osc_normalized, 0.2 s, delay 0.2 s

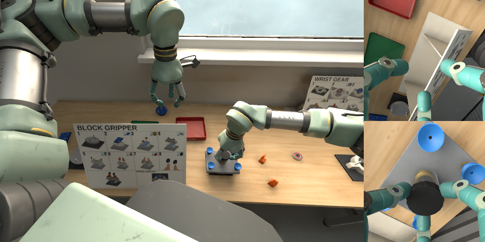R 439 -33 968, 0 0 -100, -89 -45 0, 37, tips 0 -26 146, 23 15 146, -23 12 146. L 437 206 1199, 0 0 -100, -29 -96 0, 43, tips 0 30 147, 25 -15 146, -26 -15 146. Base. Head 21 49. Camera 101 30 1522, 61 24 -75, 36 -93 0

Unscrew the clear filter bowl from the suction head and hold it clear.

[0.003, 0.003, 0.001, 0.001, 0.003, 0.633, 0.69, 0.000, 0.000, 0.000, -0.002, -0.007, 0.005, 0.000, 0.007, 0.000, 0.000, 0.000, 0.000, 0.000, 0.000, 0.000, 0.38, 0.000, 0.000, 0.000, 0.000, 0.000, 0.000, 0.000, 0.000, 0.000, 0.000, 0.000, 0.000, 0.000, 0.000]
